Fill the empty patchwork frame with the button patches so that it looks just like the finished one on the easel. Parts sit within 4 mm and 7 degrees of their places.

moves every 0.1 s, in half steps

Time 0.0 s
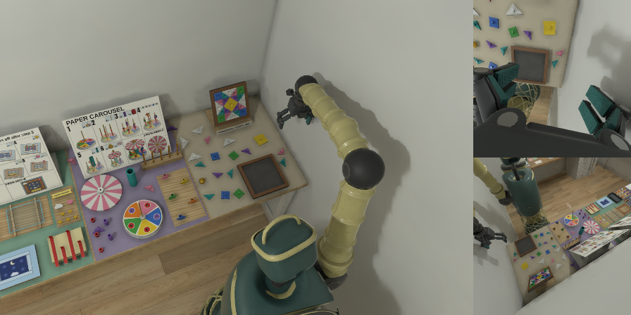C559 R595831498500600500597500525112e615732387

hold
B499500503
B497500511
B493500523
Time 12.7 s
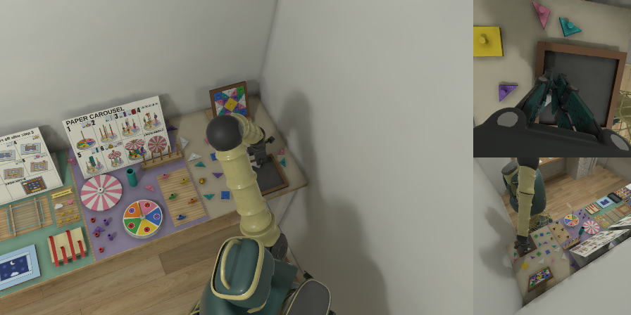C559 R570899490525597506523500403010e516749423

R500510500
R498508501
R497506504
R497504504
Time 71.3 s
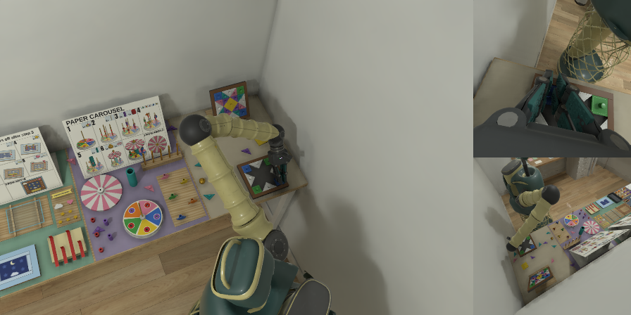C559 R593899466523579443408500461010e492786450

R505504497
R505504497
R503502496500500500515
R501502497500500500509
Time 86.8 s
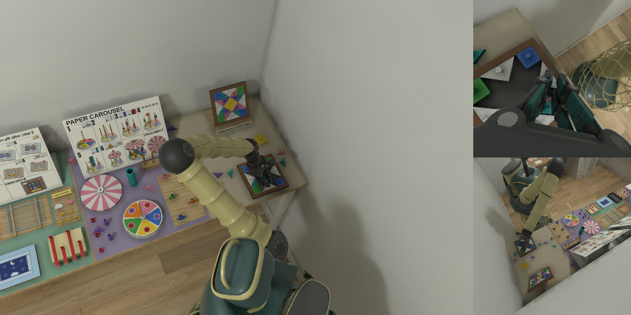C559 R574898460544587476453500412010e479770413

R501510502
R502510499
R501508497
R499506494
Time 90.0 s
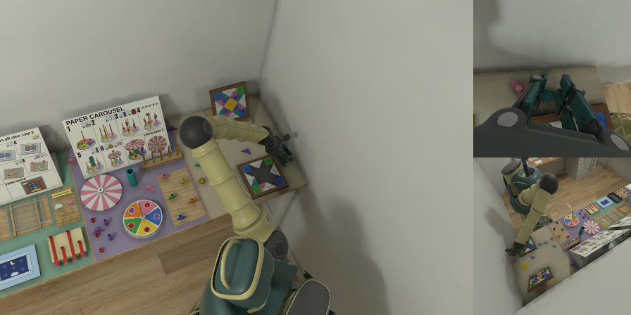C559 R602899496562579502504499400024e493775440

hold
R500500500
R500500500
hold
R502504499
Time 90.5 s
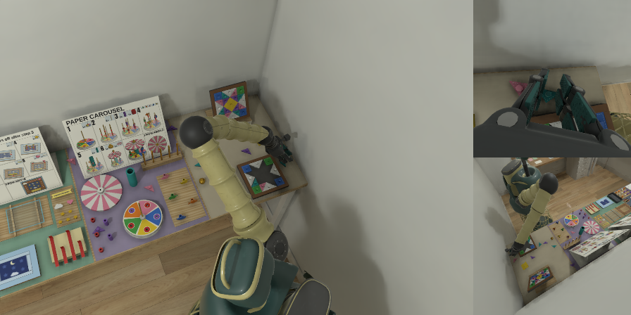C559 R602899496562579502504499400025e494775440

R501512497
R501518497
R502516499
R500510500
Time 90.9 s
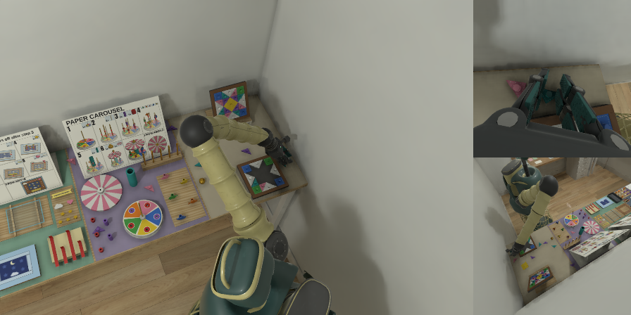C559 R602903496562579502504499400025e494777442

hold
R499502498
R499500498500500500476
hold
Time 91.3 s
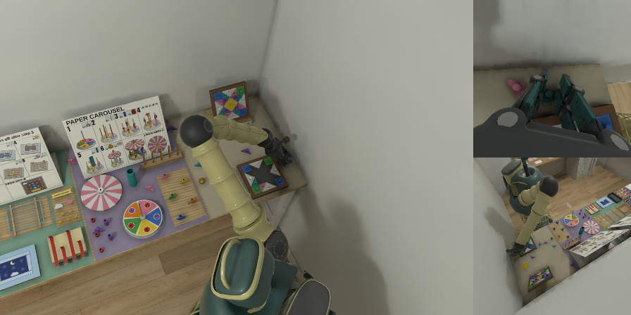C559 R602903496562579502504499400016e494778443

hold
hold
hold
hold
R502484499
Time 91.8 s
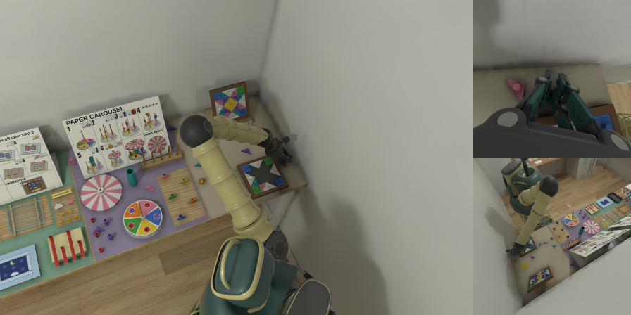C559 R602903496562579502504499400011e494778443

R499468498500502500500
R487456491500512500500
R474452483500522500500
R461460479500528500500
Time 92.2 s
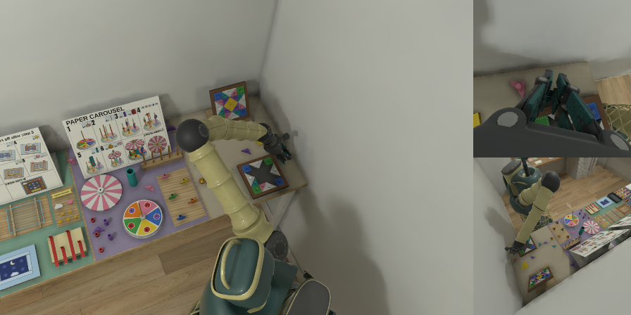C559 R598894494561579496493500400011e490775437

R454474473500530500500
R450490469500530500500
R447502468500530500500e461524479
R451514472498528501500e468524489
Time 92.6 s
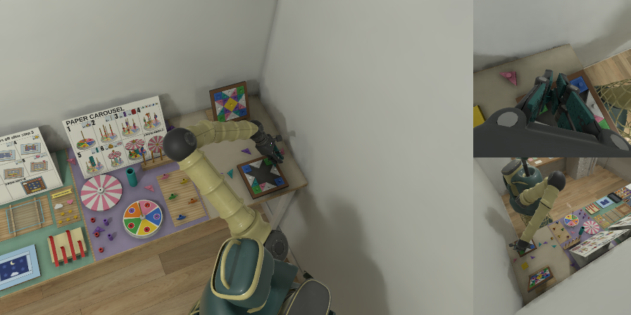C559 R589892488559579484474500403011e480779430

R460520477498524501500e474526497
R475524485498516501500e486520504
R489522492e495512509
R498512496500502500500e498504505
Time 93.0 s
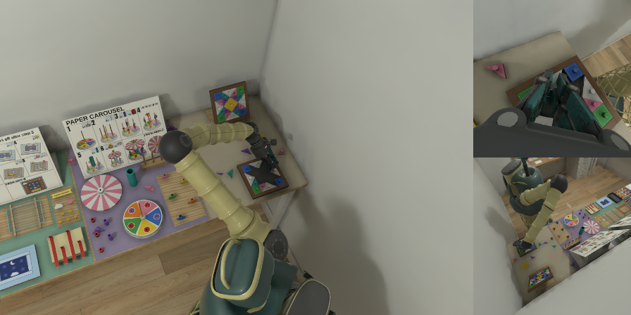C559 R583897485557579476463499407011e477784430

hold
hold
R500500500
R500504500
R499508498500502500500
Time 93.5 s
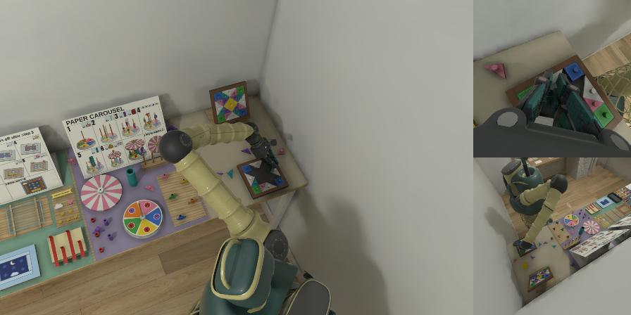C559 R583897485557579476462500407011e477784431

R501508497
R501508497
R500506500
R500506500
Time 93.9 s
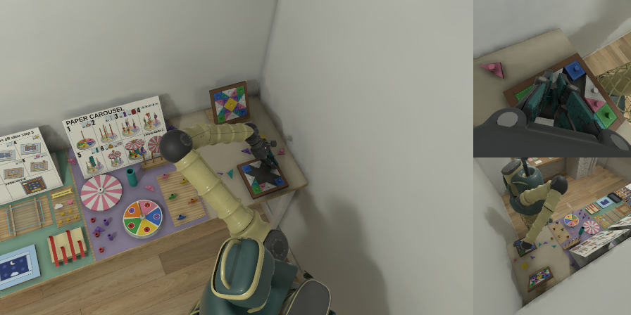C559 R583899485557579476462500408011e477785432

R503504501
R505504502
R505502506
R505502506
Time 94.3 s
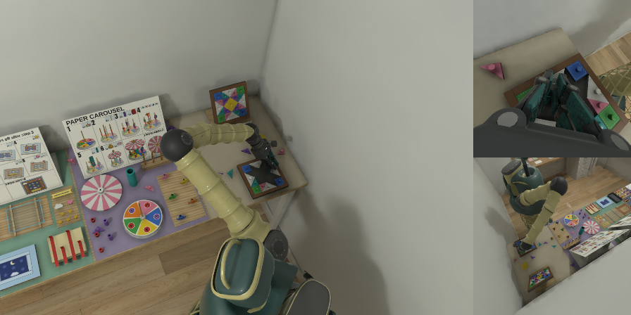C559 R584900485557579476461499408011e477786433

R504500505
R503500501500500500514
R500500500500500500508
hold
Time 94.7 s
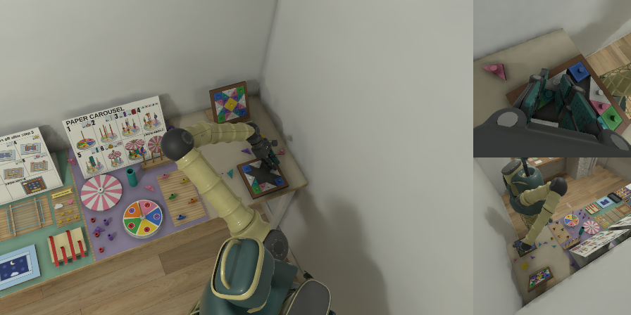C559 R584900486557579476462499408023e478786434

R499500498
hold
hold
R500486500
R504474503500498500506
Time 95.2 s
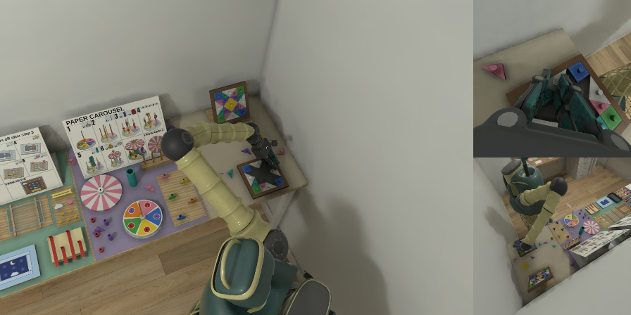C559 R584900486557579476462499408019e478786434

R511474515501490497500
R520482533498480492500
R526488545497470488500
R529494551497466488500
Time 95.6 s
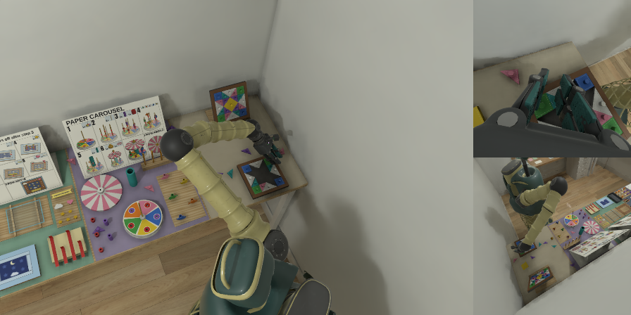C559 R588896491562576481472500404025e477786434

R529496551498464487500
R528500549500464487500
R527502547500464487500
R529504546501466488500
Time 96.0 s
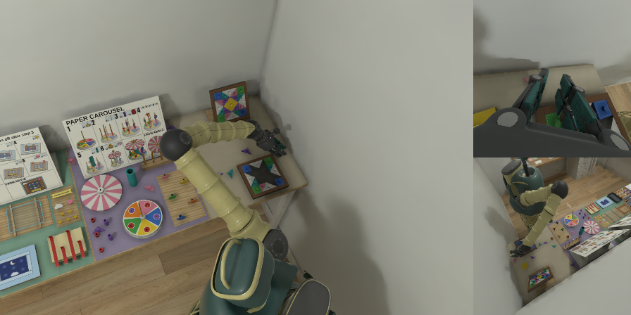C559 R595895503572569500501499400025e476791437

R526510541502470490500
R520514533503476492500
R511516519502484495500
R506516508
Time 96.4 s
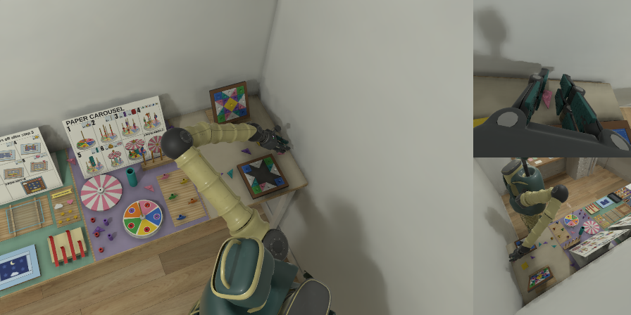C559 R599898511575565513518499402025e477795441

R501510502
hold
hold
hold
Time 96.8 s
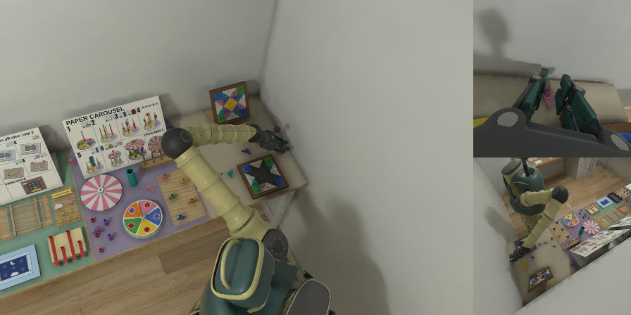C559 R599900511575565514519500402025e476796441

R502508499
R502516499
R500516500
R500512500
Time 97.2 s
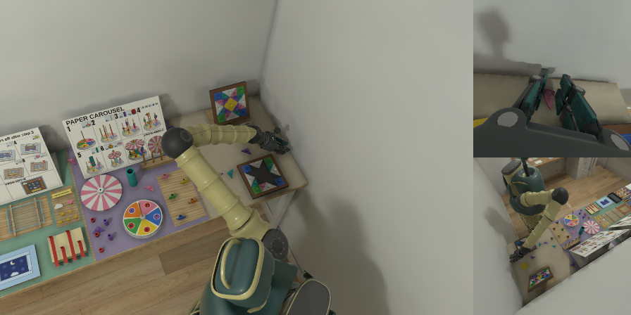C559 R599902511575565514519500402025e476798443

R499506498
R499502498
hold
R499500498499498498475
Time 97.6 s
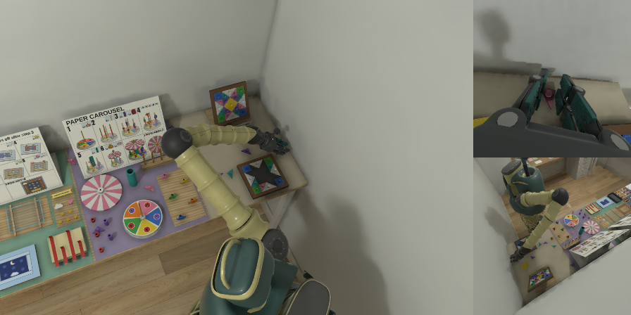C559 R599903511575565514519500402025e476798443

hold
R498498501500500500500
R500498500
hold
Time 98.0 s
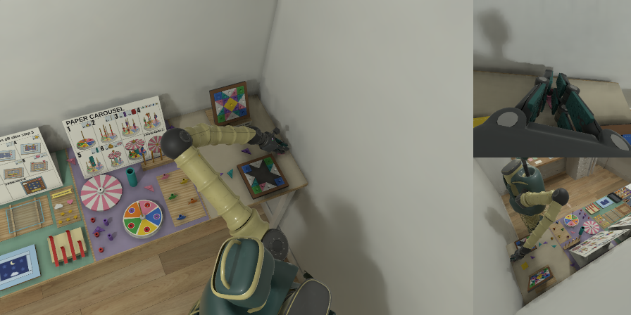C559 R599903511575564514519499402010e476799443

hold
hold
R499482498500502500500
R500464496500506500500
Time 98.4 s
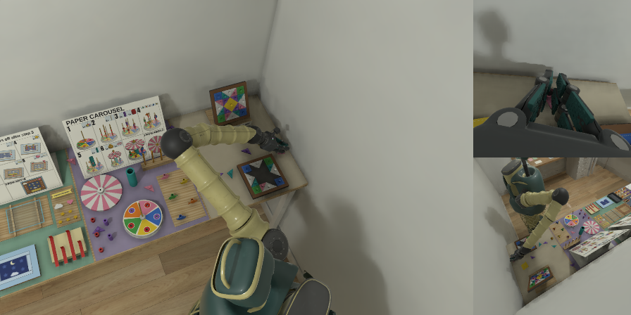C559 R599901511575565513518499402010e476798442

R496452486500522500500
R492450473500540500500e486502485
R486460456500552500500e482516491
R483470442499560498500e481528498
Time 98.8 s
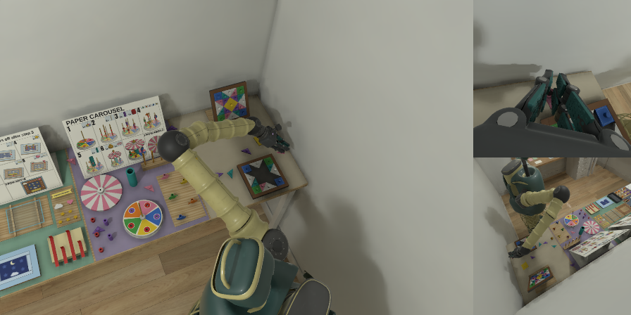C559 R597892504576565491488500401010e474797439

R482482435499564498500
R482492435499564498500
R482500435498564501500
R480500434498564501500
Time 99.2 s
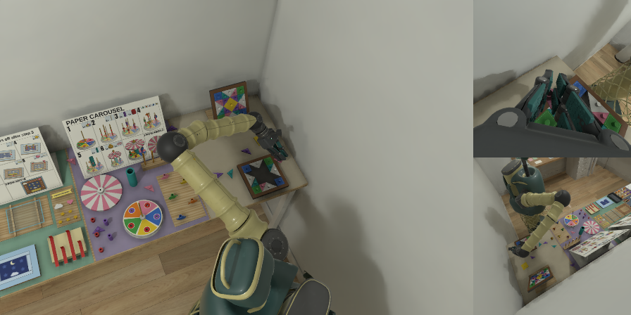C559 R593890490563565457444500417010e472803442

R480502430498564501500
R481508432500564500500
R483518442500556500500
R486528456498542501500
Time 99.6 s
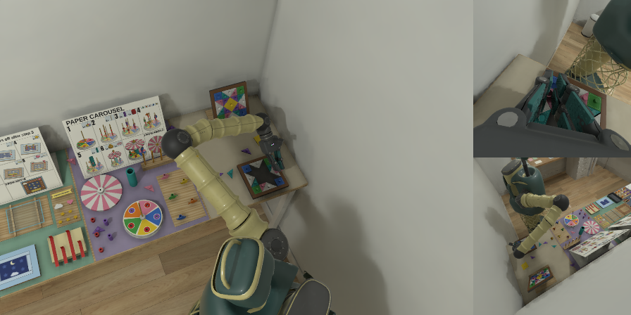C559 R589892476540565435415500447010e475807448

R492528475498528501500
R497522488500516500500
R500514496
hold
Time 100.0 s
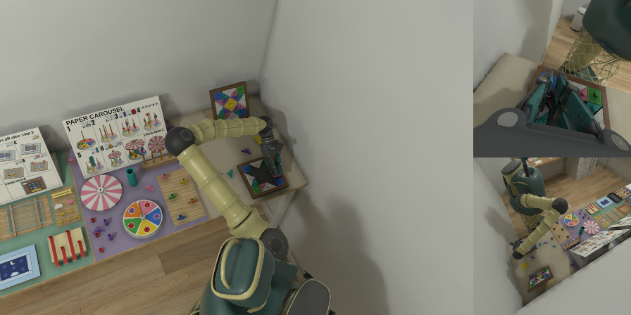C559 R588897474534564431410500456010e478810452

hold
hold
R500502500
R499506498500498500500
R499508498
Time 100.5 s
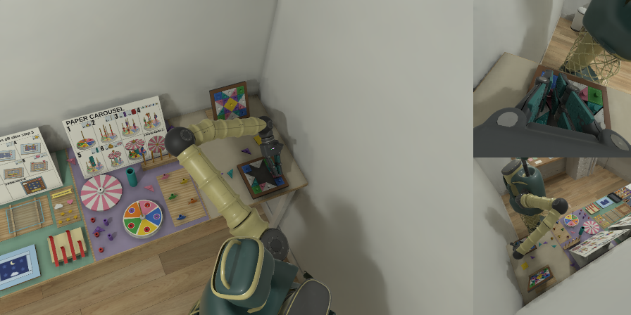C559 R588897474534564431410500455010e478810452

R499508498
R499508498
R499508498
R502506499
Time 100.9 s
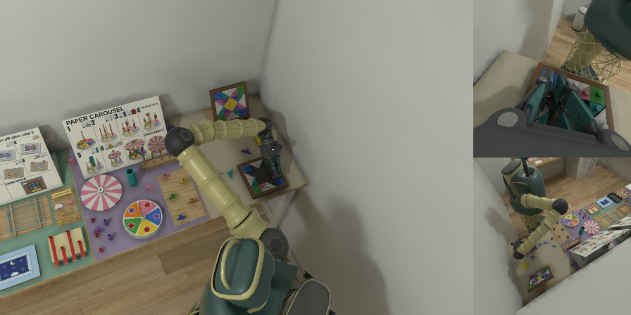C559 R588899474534564432411500455010e477811453

R505506497
R505506497
hold
R501500497500500500514
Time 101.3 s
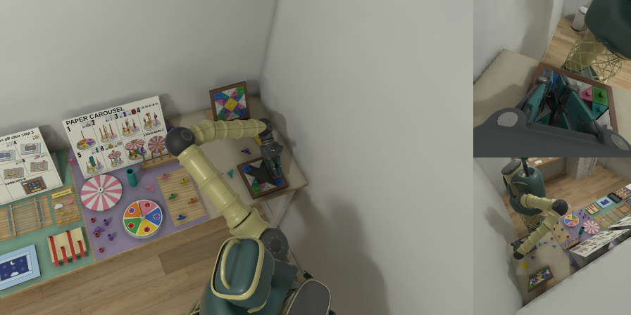C559 R589901474534564431411500455010e478812454

R501500497500500500509
hold
hold
hold
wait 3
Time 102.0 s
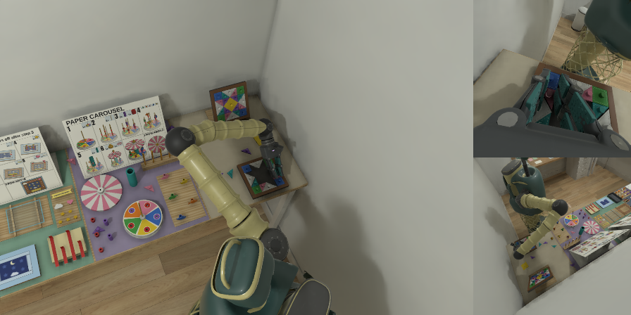C559 R589901474534564431411500455019e478812454

R500486500
R498470501500500500505
R482454500503502501500
R459450502505504502500
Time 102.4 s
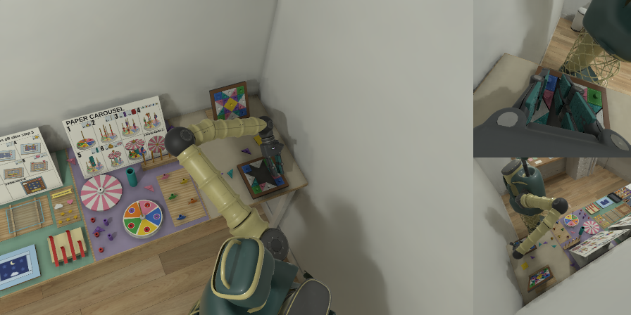C559 R587895474534565432410500456025e477809451

R428462508508504503500
R406480512509504505500
R396492514509506505500
R393498513509508505500
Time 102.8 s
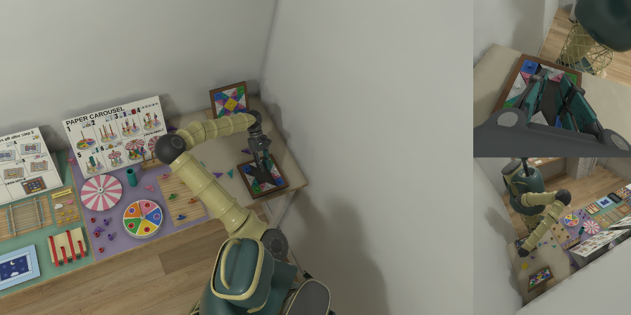C559 R569890476530570435409500458024e469803438

R392500511510508506500
R393500509510508506500
R396500510512508506500
R397500511512508506500
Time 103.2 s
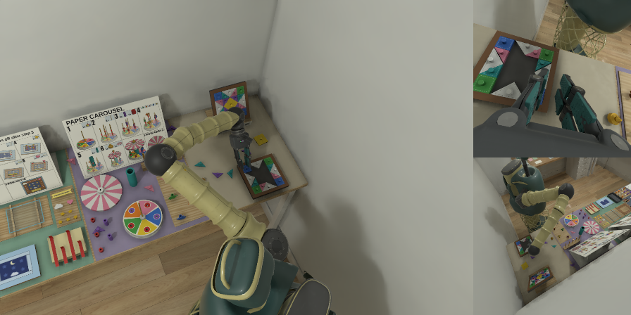C559 R546890479524576440407500463024e462802426

R392502511512510506500
R388502516512510506500
R390502515512508506500
R391504517512506506500
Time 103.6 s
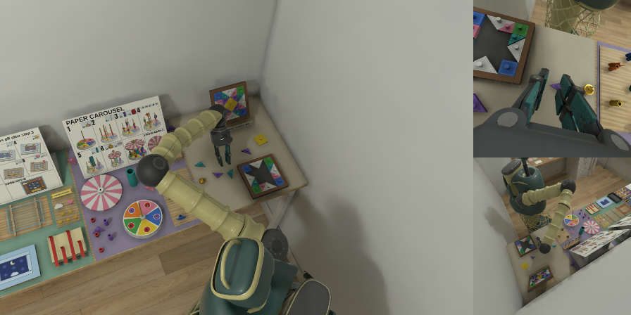C559 R522890482518582445405500469024e457802414

R396510514511506504500e477514460
R401516512509508505500e477520466
R426530507508506503500
R453542504506504504500
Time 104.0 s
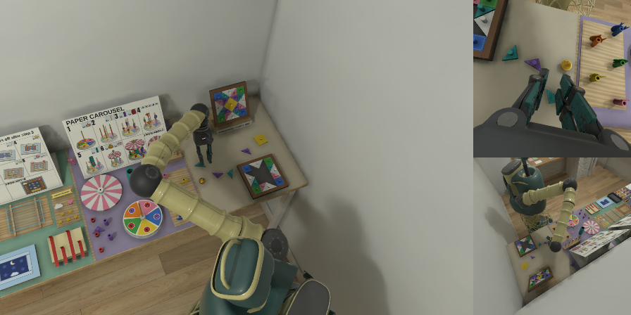C559 R501894484515586450404501472024e452806407

R477538502504504503500
R492526502
R497512499
hold
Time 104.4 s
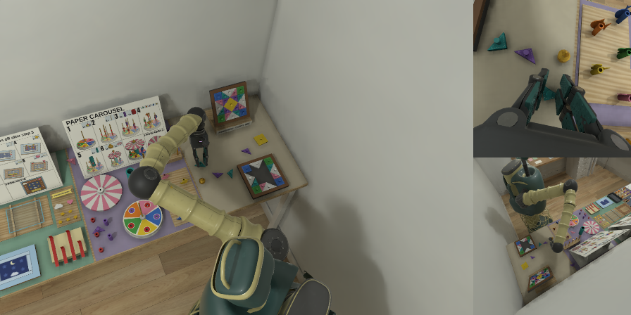C559 R498900485513586451403500474024e451808407

hold
hold
hold
R500510500
R498518501
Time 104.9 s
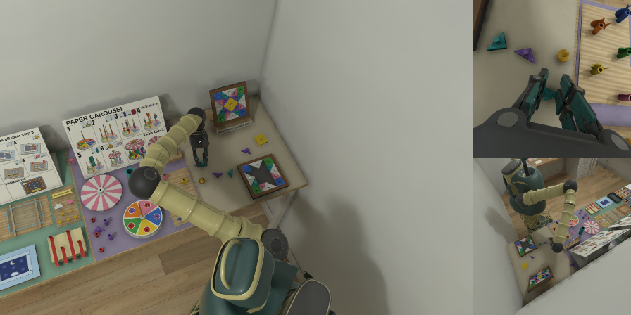C559 R498900485513586451403500474024e451809407

R498518501
R498512501
R500508500
hold
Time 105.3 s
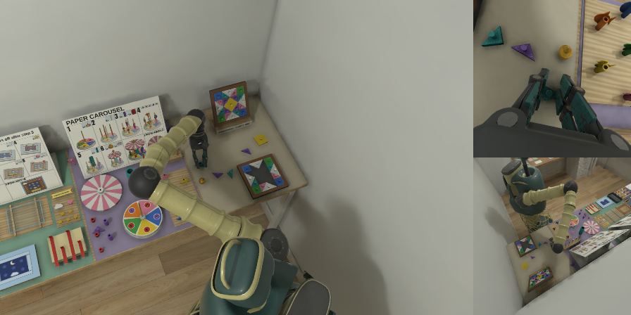C559 R498904485513586451403500474024e450810408

hold
R499500498500500500476
hold
hold
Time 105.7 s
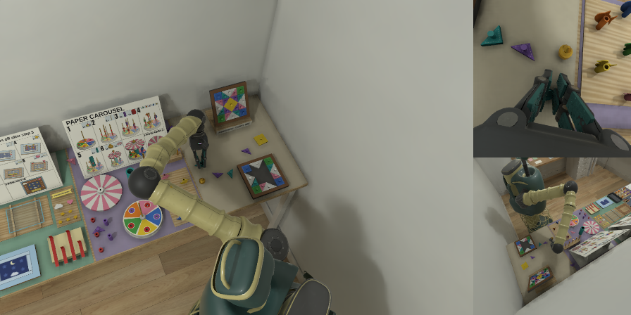C559 R498904485513586451403500474011e450810408

hold
hold
hold
R500486500
R503470501e501490493
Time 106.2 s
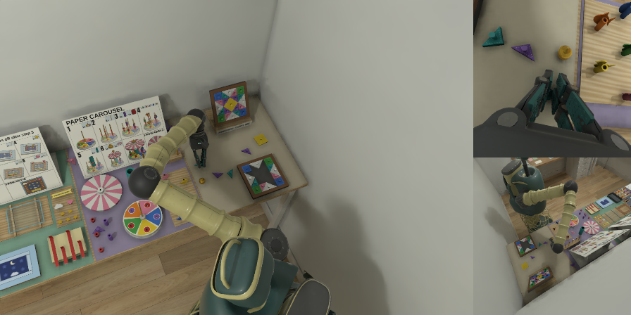C559 R498902485513586451403500474011e451810408

R515452495500502500500e506476490
R534444488500504500500e512468492
R561452484500508500500e514468502
R585468479500510500500e518472516
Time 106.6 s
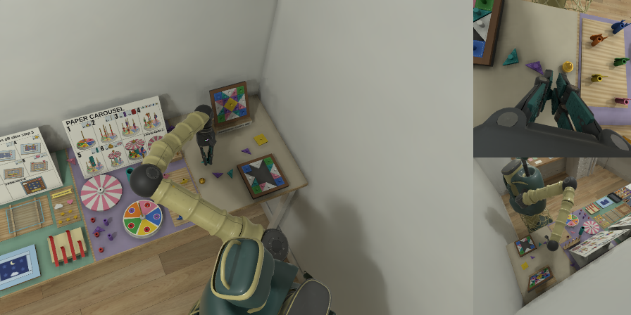C559 R508891483510587451402500478011e453804407

R597486476500510500500e521476525
R600496472499508498500e521484530
R602496472499508498500e522486536
R602494473499510498500e524486542
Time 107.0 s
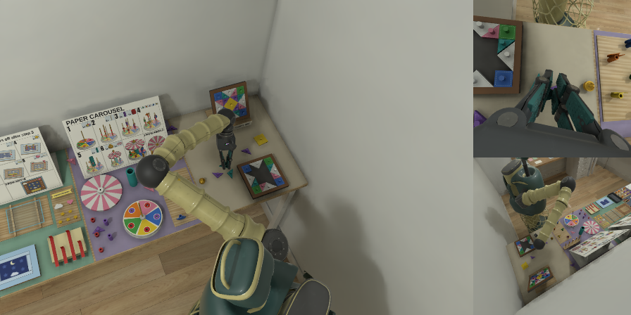C559 R530890477506587451401499486011e458799414

R602496473499510498500e529486548
R604500472499510498500e534486553
R602502473499510498500e536488556
R602502473501510497500e541490558
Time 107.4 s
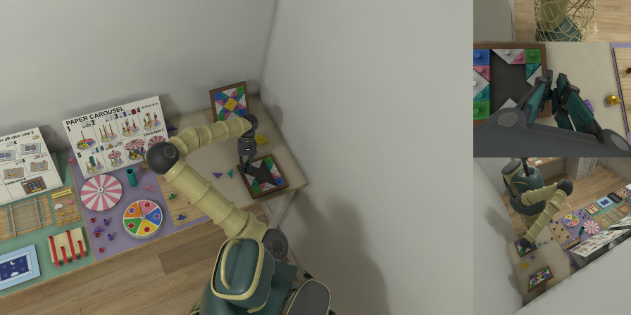C559 R552890471502587450400499494011e465795425

R602502473499510498500e543492562
R602502472499510498500e548494564
R605504474499508498500e555494569
R602508476499508498500e558496570
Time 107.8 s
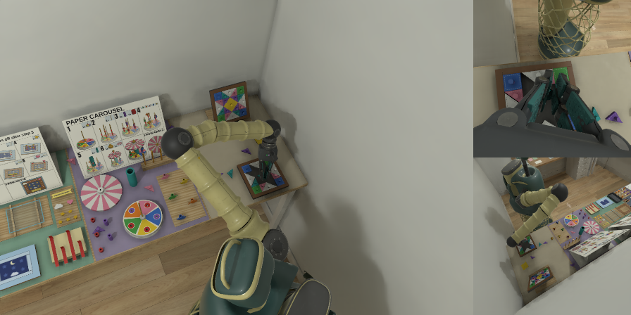C559 R572891466499586450400499501011e477793439

R578518483501506497500e548504559
R552528488501504497500e532512544
R525528492e518516529
R510522498e508512516
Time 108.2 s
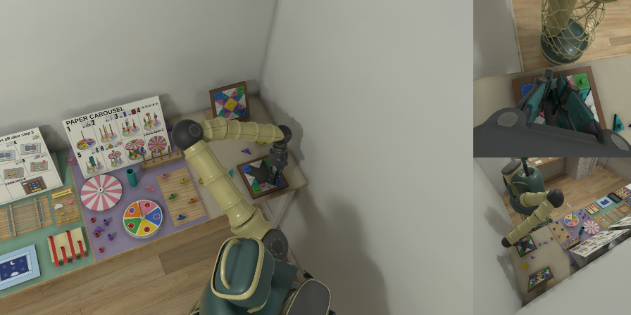C559 R584896463498586450400500505011e485794450

R502512499e501508506
hold
hold
hold
R500502500500502500500
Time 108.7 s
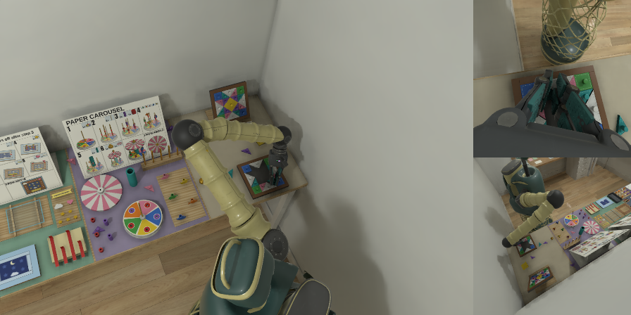C559 R584897463498587450400500505011e485795451

R498506501
R499508503500502500500
R498506501
R499506498
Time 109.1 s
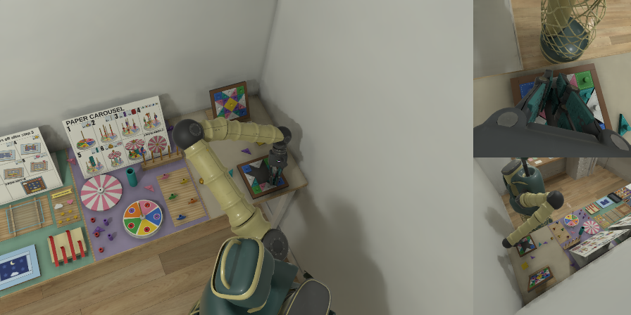C559 R584899463497586450400500506011e486796451

R499506498
R499506498
R504504498
R505504497
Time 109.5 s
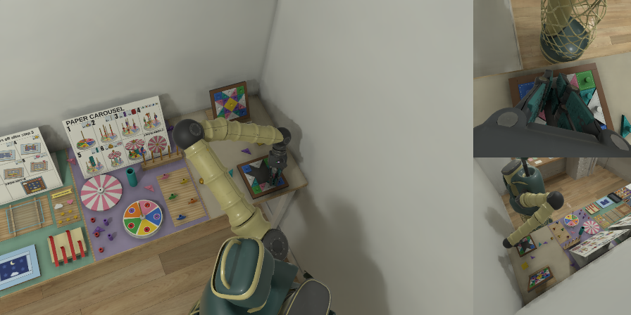C559 R584900463497587450400500506011e486797452

R503504496
R501504497500500500515
R500502500500500500508
R500500500
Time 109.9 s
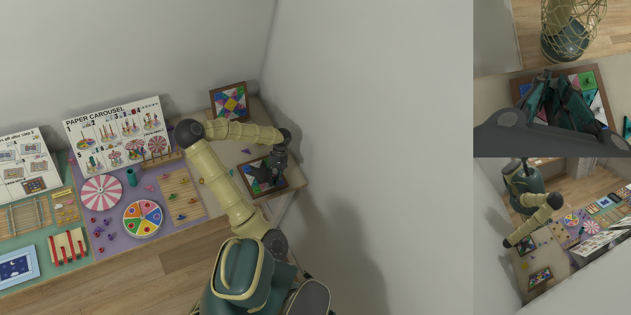C559 R585901463497587450400500506020e486797453

hold
hold
hold
R502484499
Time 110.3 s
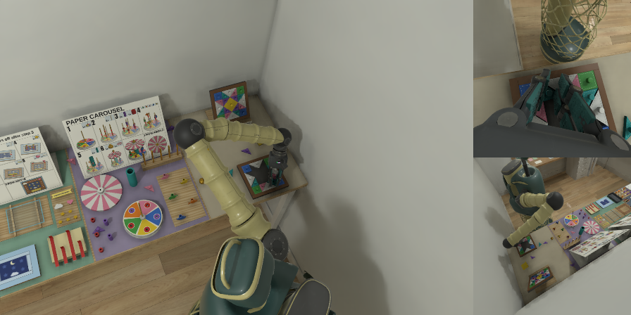C559 R585901463497586450400500506019e486797453

R498468501500498500506
R479456503503490501500
R460452508504480500500
R434462514504474500500
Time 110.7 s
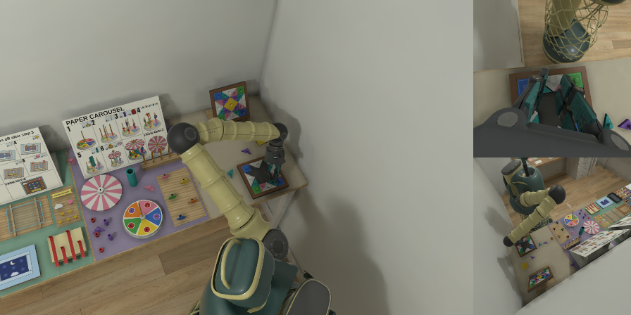C559 R579892464502588452400500496025e482792444

R415480516506468499500
R409492519507466501500
R410496521506466504500e444500414
R411500522506466504500
